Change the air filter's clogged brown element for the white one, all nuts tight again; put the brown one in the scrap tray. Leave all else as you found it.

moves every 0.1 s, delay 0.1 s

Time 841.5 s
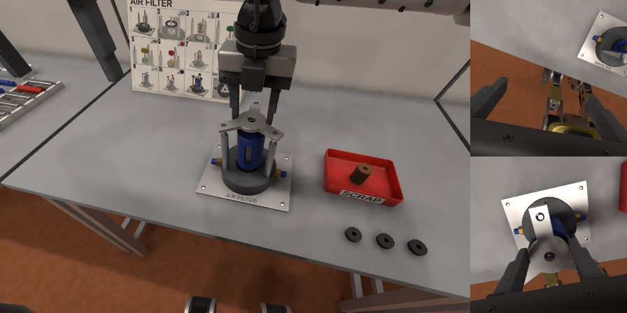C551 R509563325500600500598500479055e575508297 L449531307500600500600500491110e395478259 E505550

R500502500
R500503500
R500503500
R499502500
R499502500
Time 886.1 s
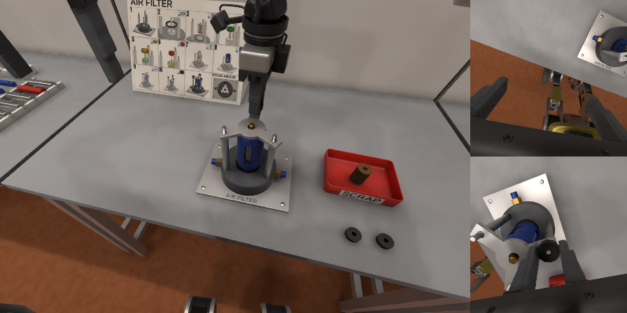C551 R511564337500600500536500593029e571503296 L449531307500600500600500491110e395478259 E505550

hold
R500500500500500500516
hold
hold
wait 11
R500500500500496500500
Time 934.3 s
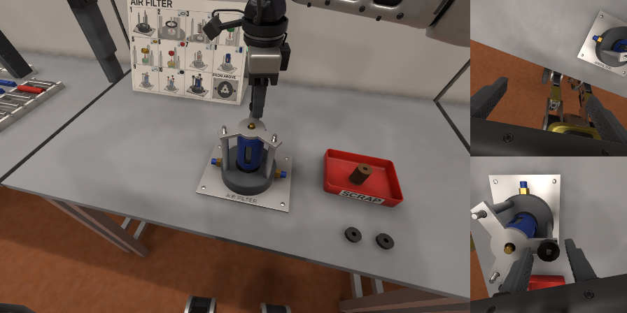C551 R512564337500600500501500600045e573514299 L449531307500600500600500491110e395478259 E505550

R500500500500469500500
R500500500500469500500
R500500500500469500500
R500500500500469500500
R500500500500469500500
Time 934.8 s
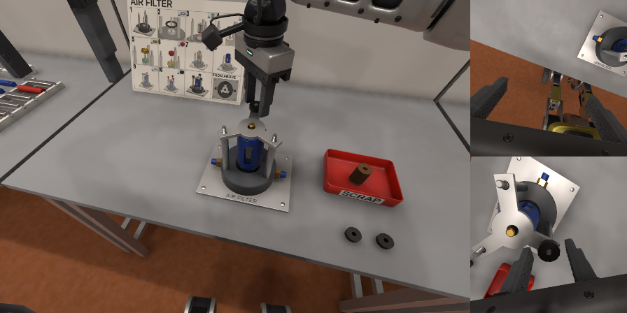C551 R511564337500600500448500586045e573515299 L449531307500600500600500491110e395478259 E505550

R500500500500469500500
R500500500500469500500
R499500500500469500500
R499500500500469499500
R500500500501469499500
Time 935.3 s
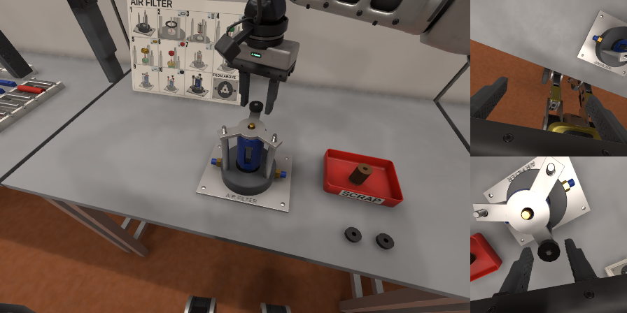C551 R511564337500600500413500548045e573517299 L449531307500600500600500491110e395478259 E505550

R501500500500469500500
R501500500500469500500
R500500500500469500500
R500500500500469500500
R500500501500469500500
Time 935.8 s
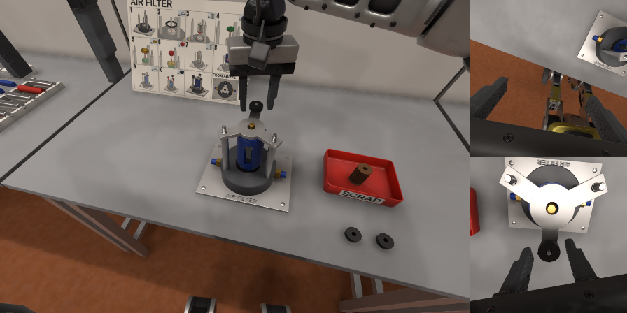C551 R511564337501600500400501492045e572517299 L449531307500600500600500491110e395478259 E505550

R500500501500469500500
R500500500500469500500
R500500500500469500500
R500500500500469500500
R500500500500469500500
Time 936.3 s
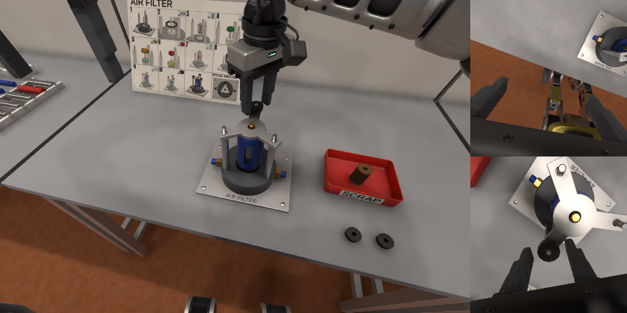C551 R511564337500600501425501434045e573518299 L449531307500600500600500491110e395478259 E505550

R500500499500469500500
R500500499500469500500
R500500500500469500500
R500500500500469500500
R500500500500473500500
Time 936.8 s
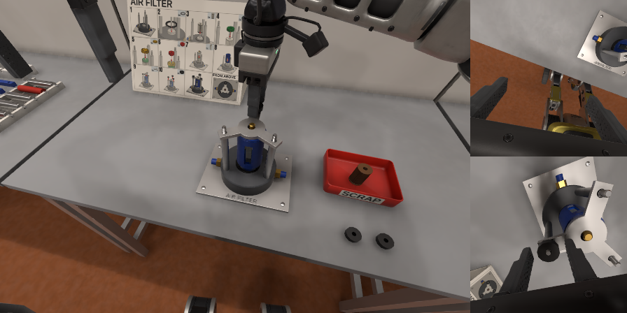C551 R511564337500600501473501404045e573519299 L449531307500600500600500491110e395478259 E505550

R500500500500484500500
hold
hold
hold
hold
hold
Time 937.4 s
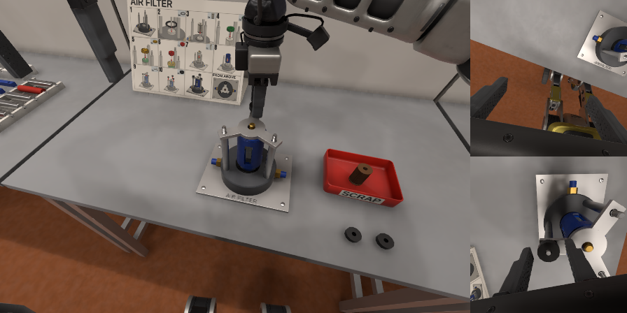C551 R511564337500600501498501400045e573520299 L449531307500600500600500491110e395478259 E505550

hold
R499500500500500500496
hold
R500500500500500500496
hold
R501500500500500500496
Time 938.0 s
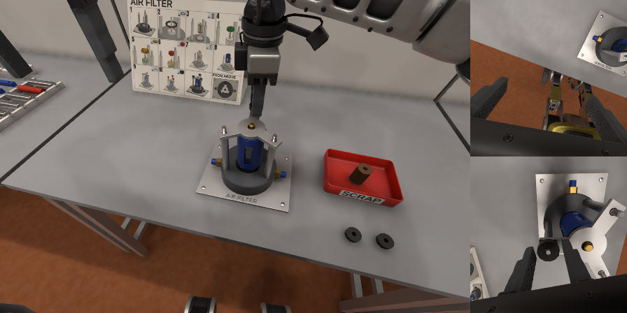C551 R511564337500600501498501400037e573520299 L449531307500600500600500491110e395478259 E505550

hold
R500500500500500500496
hold
R500500500500500500496
hold
R500500500500500500496
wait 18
R500500500500505500500
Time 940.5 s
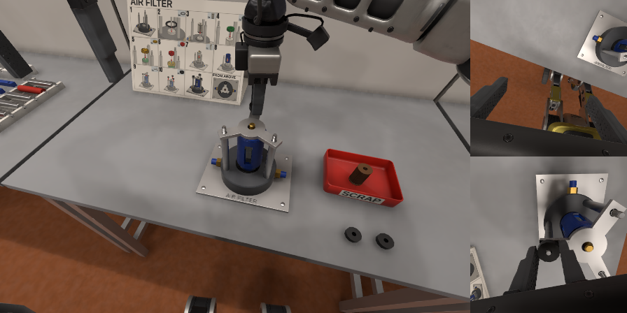C551 R511564337500600501498501400029e573520299 L449531307500600500600500491110e395478259 E505550

R499500500500520500500
R499500500500533500500
R499501500500539500500
R500501500500540500500
R500501500500540500500
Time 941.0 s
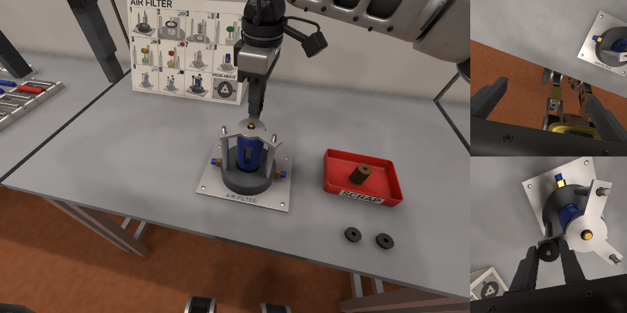C551 R511564337500600501458501409029e572519299 L449531307500600500600500491110e395478259 E505550

R500501500500540500500
R500500500500541500500
R500500500500541500500
R500500500500540500500
R500500500500540501500
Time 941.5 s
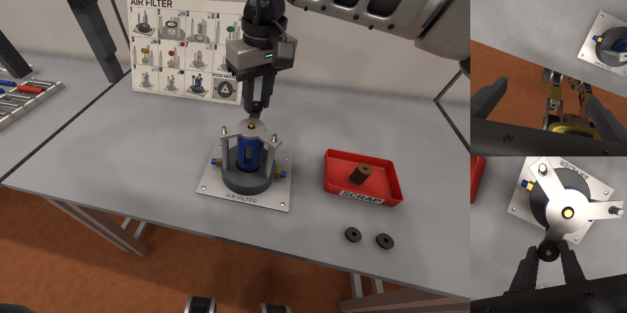C551 R511564337501600500407501462029e572518299 L449531307500600500600500491110e395478259 E505550

R500500500500540501500
R500500500500540500500
R500500500500540500500
R500500500500541500500
R500500500500541500500
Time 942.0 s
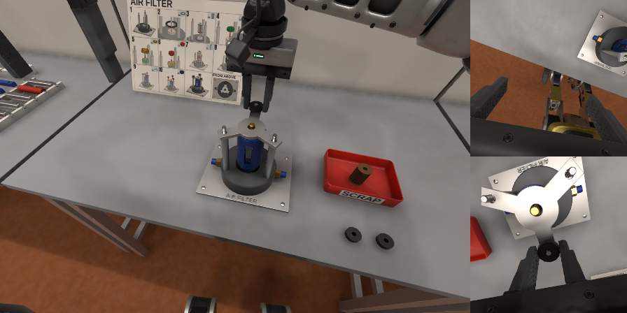C551 R511564337500600500406500535029e573517299 L449531307500600500600500491110e395478259 E505550

R500500500500541500500
R500500500500540500500
R500500500500540500500
R500500501500541500496
R500500501500541500500
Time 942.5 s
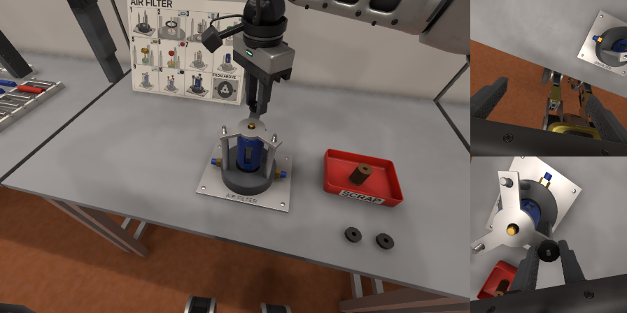C551 R511564337500600500455500589029e573516299 L449531307500600500600500491110e395478259 E505550

R500500500500536501500
R500500500500521501500
R500500500500507500506
R500500500500501500506
hold
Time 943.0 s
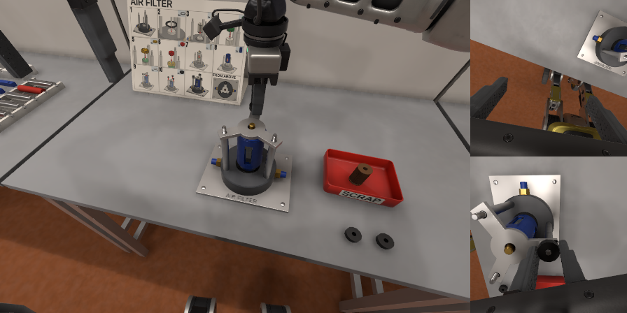C551 R511564337500600500502500600029e573515299 L449531307500600500600500491110e395478259 E505550

R500500500500500500500
hold
hold
R500500500500500500517
hold
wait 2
